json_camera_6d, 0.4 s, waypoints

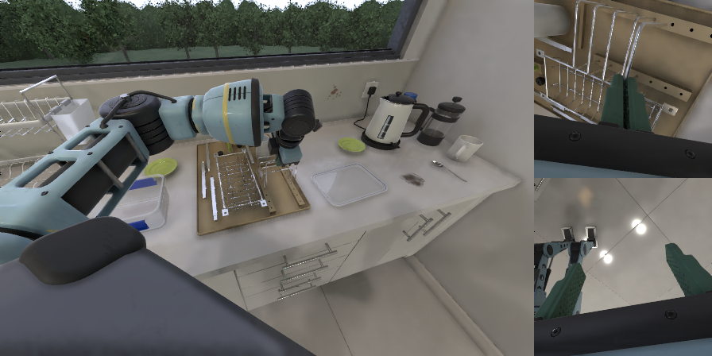R 455 194 148, 0 73 68, 97 18 -18, 90. L 39 -53 560, -12 38 92, 25 90 -35, 3. Base. Head 26 43. Camera 1350, 0 -73 -68
{"right": {"position": [0.455, 0.194, 0.148], "rotation": [0.255, -0.659, 0.708, 0.967, 0.177, -0.184], "gripper": 0.090}, "left": {"position": [0.039, -0.053, 0.560], "rotation": [0.961, -0.190, 0.200, 0.251, 0.904, -0.347], "gripper": 0.003}, "base": [0.000, 0.000, 0.000], "head": [0.462, 0.752]}

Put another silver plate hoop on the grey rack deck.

{"right": {"position": [0.455, 0.195, 0.147], "rotation": [0.255, -0.659, 0.708, 0.967, 0.177, -0.184], "gripper": 0.090}, "left": {"position": [0.039, -0.088, 0.527], "rotation": [0.959, -0.192, 0.208, 0.256, 0.902, -0.347], "gripper": 0.000}, "base": [0.000, 0.000, 0.000], "head": [0.472, 0.752]}
